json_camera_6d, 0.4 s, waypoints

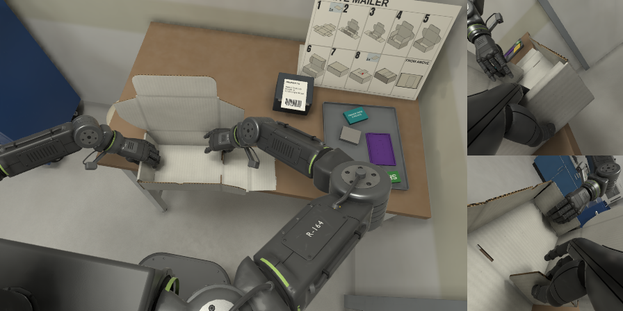R -37 -15 882, -1 21 98, -100 -3 0, 23, tips 13 28 104, 17 85 105, 4 42 105, -11 47 103, -24 89 85. L -270 27 891, 4 42 91, -100 -3 6, 18, tips 13 -37 103, 18 -67 105, 4 -67 104, -10 -65 101, -23 -66 92. Base. Camera 1652, 1 -42 -91
{"right": {"position": [-0.037, -0.015, 0.882], "rotation": [-0.033, 0.977, -0.209, -0.999, -0.034, 0.000], "gripper": 0.023, "thumb": [0.013, 0.028, 0.104], "index": [0.017, 0.085, 0.105], "middle": [0.004, 0.042, 0.105], "ring": [-0.011, 0.047, 0.103], "little": [-0.024, 0.089, 0.085]}, "left": {"position": [-0.270, 0.027, 0.891], "rotation": [-0.054, 0.908, -0.415, -0.998, -0.032, 0.060], "gripper": 0.018, "thumb": [0.013, -0.037, 0.103], "index": [0.018, -0.067, 0.105], "middle": [0.004, -0.067, 0.104], "ring": [-0.010, -0.065, 0.101], "little": [-0.023, -0.066, 0.092]}, "base": [0.000, 0.000, 0.000]}

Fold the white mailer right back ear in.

{"right": {"position": [-0.037, -0.015, 0.882], "rotation": [-0.034, 0.977, -0.210, -0.999, -0.034, 0.000], "gripper": 0.000, "thumb": [0.014, 0.044, 0.097], "index": [0.017, 0.075, 0.107], "middle": [0.004, 0.033, 0.101], "ring": [-0.010, 0.058, 0.102], "little": [-0.024, 0.088, 0.086]}, "left": {"position": [-0.270, 0.028, 0.893], "rotation": [-0.058, 0.908, -0.415, -0.998, -0.036, 0.060], "gripper": 0.003, "thumb": [0.013, -0.061, 0.089], "index": [0.018, -0.048, 0.101], "middle": [0.004, -0.059, 0.103], "ring": [-0.009, -0.059, 0.100], "little": [-0.023, -0.067, 0.092]}, "base": [0.000, 0.000, 0.000]}
